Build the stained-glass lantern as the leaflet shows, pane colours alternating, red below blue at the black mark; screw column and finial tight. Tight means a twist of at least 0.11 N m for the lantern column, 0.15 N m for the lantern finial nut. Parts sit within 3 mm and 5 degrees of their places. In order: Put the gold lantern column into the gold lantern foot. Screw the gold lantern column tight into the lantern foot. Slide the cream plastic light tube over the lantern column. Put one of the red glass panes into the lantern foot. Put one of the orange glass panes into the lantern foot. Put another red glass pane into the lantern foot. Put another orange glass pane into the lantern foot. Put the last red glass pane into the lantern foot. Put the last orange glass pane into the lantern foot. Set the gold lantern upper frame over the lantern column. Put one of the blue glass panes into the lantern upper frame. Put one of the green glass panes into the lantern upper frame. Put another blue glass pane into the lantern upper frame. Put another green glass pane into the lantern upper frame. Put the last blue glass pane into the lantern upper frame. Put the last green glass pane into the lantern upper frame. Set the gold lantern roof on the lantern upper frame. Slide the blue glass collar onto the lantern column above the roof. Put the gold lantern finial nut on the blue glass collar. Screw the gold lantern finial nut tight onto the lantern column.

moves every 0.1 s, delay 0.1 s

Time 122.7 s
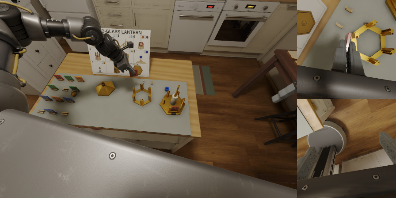C559 R617583295500600500597500474110e638490240 L488632375546588506513500401004e408547345 E515559

L557499487500532500500
L556499485500531500500
L555500483500530500500
L553501482500528500500
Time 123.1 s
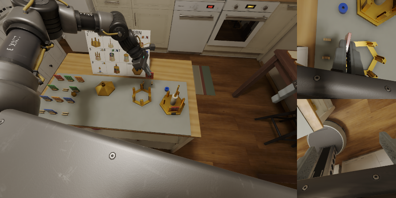C559 R617584295500600500597500474110e638490241 L514632369543588482463500407004e434545351 E515559

L553502480500527500500
L552503477500526500500
L551504475501525500500
L548507473501523500500
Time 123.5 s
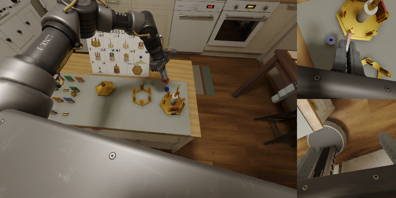C559 R617584295500600500597500474110e638490241 L533633361535588469434499425004e462545349 E515559

L545509471500521499500
L536512473500517500500
L525513477500513500500
L513513485500507500500
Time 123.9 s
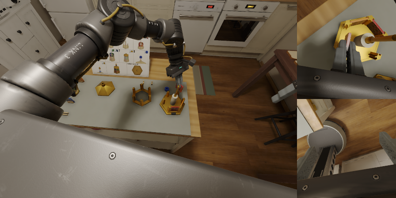C559 R617584295500600500597500474110e638490241 L550637350525588460416500446004e484549341 E515559

L504512494
L500508499
hold
hold
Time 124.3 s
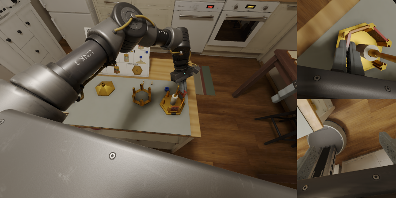C559 R617584295500600500597500474110e638490240 L553642347523588459414500450004e486551340 E515559

hold
hold
L499500501
L499501501
